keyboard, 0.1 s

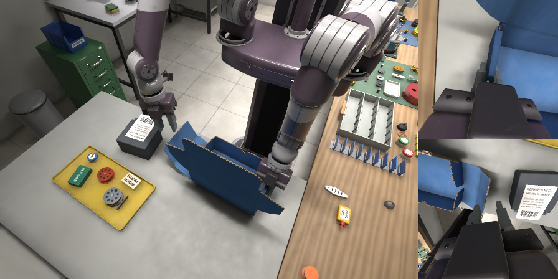R -136 559 469, 13 99 -5, -98 14 14, 36. L 171 687 282, -25 88 -40, -85 0 53, 13. Base. Camera 710, 0 80 60, 100 0 0

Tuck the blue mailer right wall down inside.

R> a6 f5 w2 e4 l1 x4 L> x5
